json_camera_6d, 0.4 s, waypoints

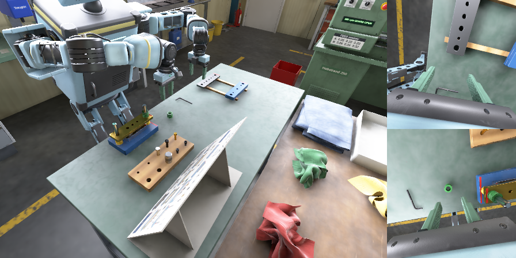R -124 -160 957, -5 75 66, -55 53 -64, 46. L 23 -310 1177, -5 75 66, 81 42 -41, 74. Base. Camera 660, 4 -74 -67
{"right": {"position": [-0.124, -0.160, 0.957], "rotation": [0.832, 0.401, -0.384, -0.553, 0.530, -0.643], "gripper": 0.046}, "left": {"position": [0.023, -0.310, 1.177], "rotation": [0.582, -0.518, 0.627, 0.812, 0.415, -0.411], "gripper": 0.074}, "base": [0.000, 0.000, 0.000]}

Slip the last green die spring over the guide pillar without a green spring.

{"right": {"position": [-0.123, -0.103, 1.014], "rotation": [0.832, 0.397, -0.387, -0.552, 0.535, -0.640], "gripper": 0.046}, "left": {"position": [0.094, -0.364, 1.268], "rotation": [0.582, -0.521, 0.624, 0.812, 0.415, -0.411], "gripper": 0.074}, "base": [0.000, 0.000, 0.000]}
